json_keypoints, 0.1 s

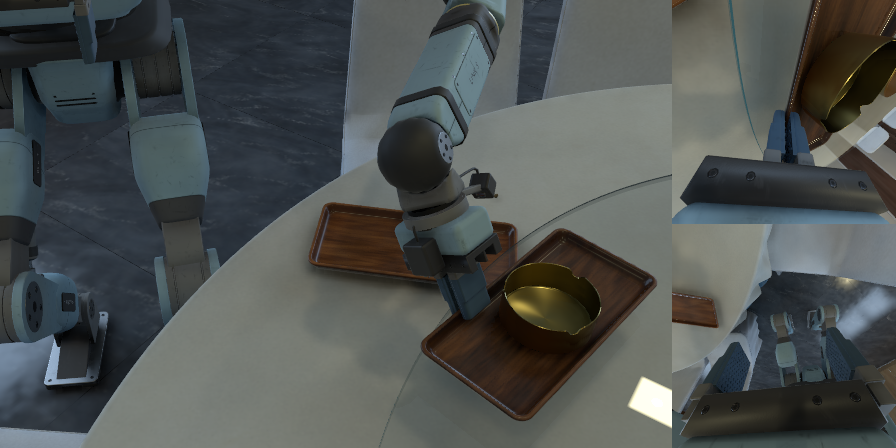R 504 86 343, 0 0 -100, 0 -100 0, 94. L 684 504 99, 44 31 -85, 70 48 53, 4. Camera 1198 258 678, -75 14 -65, 18 98 1
{"right": {"points": [504.3, 86.4, 462.5, 504.2, 143.4, 342.5, 504.2, 29.4, 342.6]}, "left": {"points": [631.3, 467.2, 200.8, 692.1, 509.6, 105.6, 675.3, 498.0, 92.8]}}

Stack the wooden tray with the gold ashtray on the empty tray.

{"right": {"points": [503.8, 86.2, 462.8, 503.8, 143.2, 342.8, 503.8, 29.2, 342.8]}, "left": {"points": [606.4, 466.2, 204.3, 668.6, 504.2, 108.6, 654.1, 495.7, 97.8]}}
